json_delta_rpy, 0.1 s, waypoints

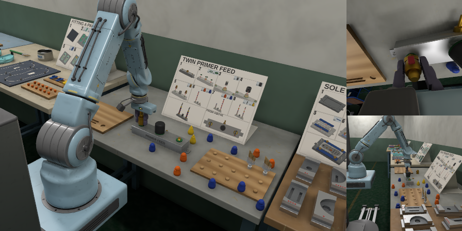R 502 108 58, 0 0 -100, 0 -100 0, 30. Base. Camera -342 -562 662, 76 45 -47, 54 -84 7

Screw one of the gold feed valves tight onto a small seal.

{"arm": {"position": {"x": 2.5, "y": -0.6, "z": -1.0}, "rotation": {"roll": 0.0, "pitch": 0.0, "yaw": -4.2}, "grip": 0.25}, "base": {"forward": 0.0, "left": 0.6, "turn_left": 0.0}}
